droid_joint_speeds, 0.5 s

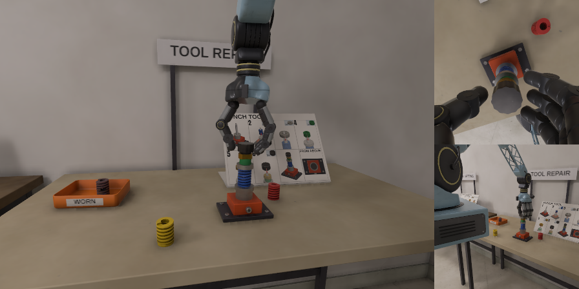R joints -44 51 -21 92 24 42 109, 693 360 1018, 0 0 -100, -12 -99 0, 57, tips 0 -40 176, 30 33 178, 0 41 179, -30 34 178. Torso joints 689. Camera 90 371 1124, 98 11 -18, 11 -99 1

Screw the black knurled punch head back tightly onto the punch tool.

[0.31, -0.06, 0.45, 0.00, -0.52, -0.07, -1.53, 0.66, 0.000, 0.006, 0.000, 0.000, 0.004, 0.000, 0.000, -0.009, -0.002, 0.000, 0.000, 0.000, 0.000]
